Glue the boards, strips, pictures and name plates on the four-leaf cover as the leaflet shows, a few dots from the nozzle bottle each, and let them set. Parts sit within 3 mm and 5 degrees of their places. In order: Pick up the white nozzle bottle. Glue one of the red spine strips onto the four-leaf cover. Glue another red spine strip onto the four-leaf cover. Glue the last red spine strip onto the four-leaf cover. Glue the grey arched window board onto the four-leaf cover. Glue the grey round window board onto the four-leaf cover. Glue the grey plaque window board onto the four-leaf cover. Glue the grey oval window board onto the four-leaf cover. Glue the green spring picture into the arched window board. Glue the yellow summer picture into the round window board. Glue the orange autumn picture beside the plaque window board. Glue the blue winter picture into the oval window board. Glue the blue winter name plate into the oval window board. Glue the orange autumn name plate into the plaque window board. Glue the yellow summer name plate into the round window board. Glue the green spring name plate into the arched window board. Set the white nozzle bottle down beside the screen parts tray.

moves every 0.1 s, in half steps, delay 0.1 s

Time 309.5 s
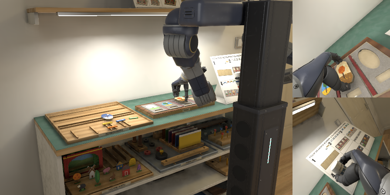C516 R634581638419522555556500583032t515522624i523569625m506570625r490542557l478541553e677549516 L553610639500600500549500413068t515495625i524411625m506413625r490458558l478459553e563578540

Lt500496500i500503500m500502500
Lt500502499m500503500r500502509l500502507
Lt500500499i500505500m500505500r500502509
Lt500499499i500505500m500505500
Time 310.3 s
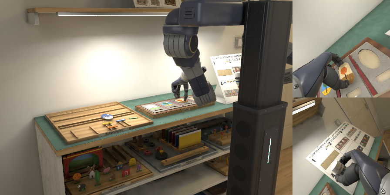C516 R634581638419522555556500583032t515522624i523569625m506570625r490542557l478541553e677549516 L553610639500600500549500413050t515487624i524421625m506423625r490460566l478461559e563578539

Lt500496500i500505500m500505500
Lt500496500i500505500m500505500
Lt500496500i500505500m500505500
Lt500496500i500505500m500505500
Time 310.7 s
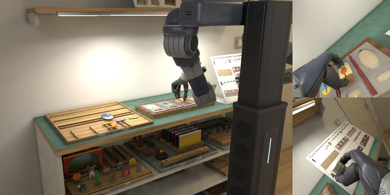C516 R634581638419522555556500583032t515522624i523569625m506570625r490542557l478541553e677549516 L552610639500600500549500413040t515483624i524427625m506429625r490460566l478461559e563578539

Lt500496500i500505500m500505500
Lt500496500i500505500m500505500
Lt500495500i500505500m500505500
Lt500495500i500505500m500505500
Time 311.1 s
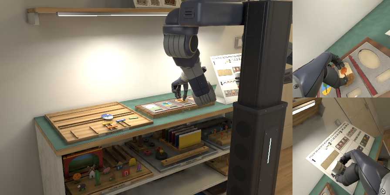C516 R634581638419522555556500583032t515522624i523569625m506570625r490542557l478541553e677549516 L553610639500600500549500413029t515478624i524433625m506435625r490460566l478461559e563578539

Lt500495500i500505500m500505500
Lt500495500i500505500m500505500
Lt500495500i500506500m500505500
Lt500495500i500506500m500505500
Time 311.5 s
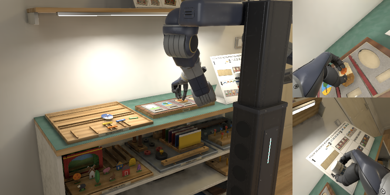C516 R634581638419522555556500583032t515522624i523569625m506570625r490542557l478541553e677549516 L553610639500600500549500413017t516472624i524439626m506441625r490460566l478461559e563578539

Lt499495500i500506500m500505500
Lt499495500i500506500m500505500
Lt500495500i500506500m500505500
Lt500495500i500505500m500504500
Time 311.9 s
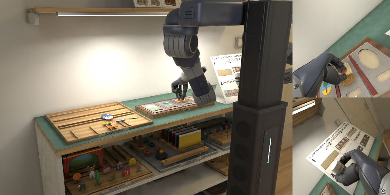C516 R634581638419522555556500583032t515522624i523569625m506570625r490542557l478541553e677549516 L553610639500600500549500413006t515467625i524445626m506446626r490460566l478461559e563578539

Lt500495500
Lt500495500
Lt500495500
L500500497t500496500
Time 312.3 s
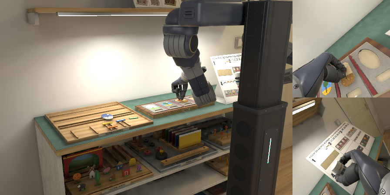C516 R634581638419522555556500583032t515522624i523569625m506570625r490542557l478541553e677549516 L553610639500600500549500413000t515461625i524449626m506449626r490460566l478461559e563578539

Lt500495499i499503499m500503499r500500499l501500499
L499500498t500494498r500500497l501500498
Lt500495498l501500497
L496500498r500500497
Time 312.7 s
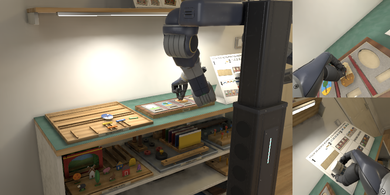C516 R634581638419522555556500583032t515522624i523569625m506570625r490542557l478541553e677549516 L552610639500600500549500413000t515459624i524450626m506450626r490460564l479461558e563578540

Lr500499498l500499498
L496500498m500502498
Lt501495498r500499498l500499499
L499502498l500500499
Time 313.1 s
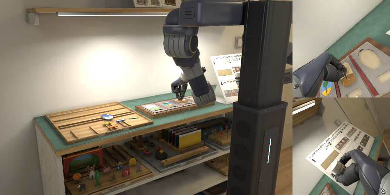C516 R634581638419522555556500583032t515522624i523569625m506570625r490542557l478541553e677549516 L552611639500600500549500413000t515459624i524450626m506450625r490459562l479460556e563579540

L499502498t501494498i499503499m500503499r499499498l500500498
Li499503498r499499498
L498500497r500499498l500499498
Lr500500498
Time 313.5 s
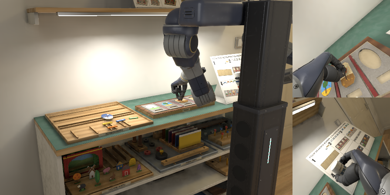C516 R634581638419522555556500583032t515522624i523569625m506570625r490542557l478541553e677549516 L552611639500600500549500413000t515459624i523450625m507450625r490458560l479460554e563579540

Li499503499r500500498l500499499
Ll500500499
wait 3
L499500498
L499502498
L499504498
hold
L500502497
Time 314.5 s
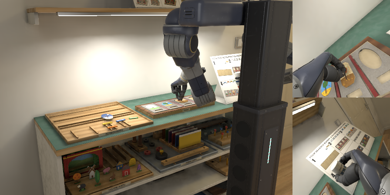C516 R634581638419522555556500583032t515522624i523569625m506570625r490542557l478541553e677549516 L552611639500600500549500413000t515458624i523450625m507450625r490458557l478459552e563579540

hold
hold
L499500498
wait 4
L498502497
L496502498
hold
L497500500
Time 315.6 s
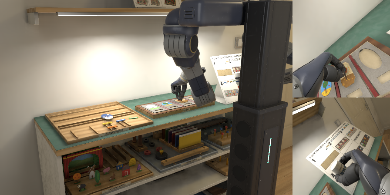C516 R634581638419522555556500583032t515522624i523569625m506570625r490542557l478541553e677549516 L551611639500600500549500413000t515458624i523450625m507450625r490458557l478459552e563579540

L497500500
L496500498
L496500498
hold
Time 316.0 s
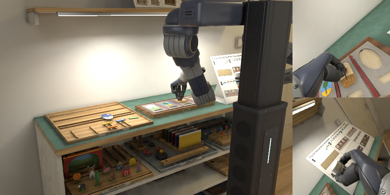C516 R634581638419522555556500583032t515522624i523569625m506570625r490542557l478541553e677549516 L551611640500600500549500413000t515458624i523450625m507450625r490458557l478459552e562579540

hold
L499502498
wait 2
L499494498
L499490498
hold
